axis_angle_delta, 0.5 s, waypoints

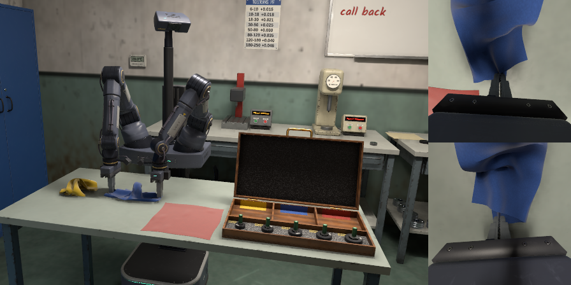R 444 -121 16, 0 0 -100, 100 -1 0, 2. L 444 110 15, 0 0 -100, -100 1 0, 2. Base. Camera 1871 603 636, -96 -17 -24, -18 98 3

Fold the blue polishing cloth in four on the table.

right position: -0.4 -0.1 3.8; rotation: -0.26 -0.93 0.26 0.1; gripper: 0.0
left position: 0.2 0.0 3.8; rotation: 0.14 0.97 -0.18 0.1; gripper: 0.0
base: 0.0 0.0 0.0
